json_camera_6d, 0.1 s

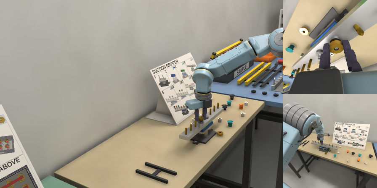R 271 101 1470, 5 94 35, -93 17 -33, 26. Base. Camera 715, -5 -94 -34
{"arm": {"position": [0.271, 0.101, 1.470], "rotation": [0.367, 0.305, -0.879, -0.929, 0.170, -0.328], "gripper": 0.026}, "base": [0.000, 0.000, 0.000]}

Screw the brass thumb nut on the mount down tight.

{"arm": {"position": [0.272, 0.104, 1.465], "rotation": [0.044, 0.338, -0.940, -0.998, 0.056, -0.026], "gripper": 0.000}, "base": [0.000, 0.000, 0.000]}
